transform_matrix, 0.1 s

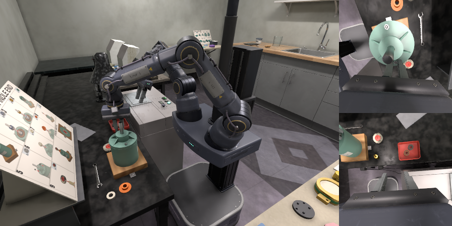R 334 -241 953, 38 0 -93, 0 -100 0, 48. L 499 -48 915, 0 0 -100, 95 -31 0, 13. Base. Camera 609 622 1366, -41 -77 -49, -88 48 0
right matrix: 0.927 -0.004 0.376 0.334 -0.004 -1.000 0.001 -0.241 0.376 -0.002 -0.927 0.953; gripper: 0.048
left matrix: 0.310 0.951 -0.002 0.499 0.951 -0.310 0.003 -0.048 0.002 -0.002 -1.000 0.915; gripper: 0.013
base: 0.000 0.000 0.000

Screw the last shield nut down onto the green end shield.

right matrix: 0.927 -0.004 0.376 0.335 -0.004 -1.000 0.001 -0.241 0.376 -0.003 -0.927 0.953
left matrix: -0.172 0.985 -0.004 0.500 0.985 0.172 0.003 -0.048 0.004 -0.003 -1.000 0.914
